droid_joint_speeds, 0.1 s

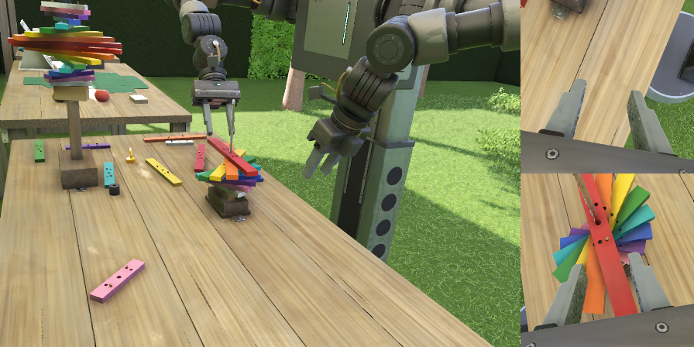R joints 95 11 -117 108 -22 -10 -83, 462 95 167, 8 67 -74, 99 -11 0, 42. L joints 105 78 -123 135 -51 0 -116, 345 333 145, 9 -42 -90, -98 -20 -1, 42. Torso joints 775. Base. Camera 817 972 427, -44 -82 -36, -89 44 9

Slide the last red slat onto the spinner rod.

[0.03, 0.61, -0.17, 0.83, -0.03, -0.91, 0.47, 0.62, -0.21, -0.94, 0.23, 0.04, 0.14, -0.01, 0.07, 0.61, 0.012, 0.000, 0.000, 0.00]
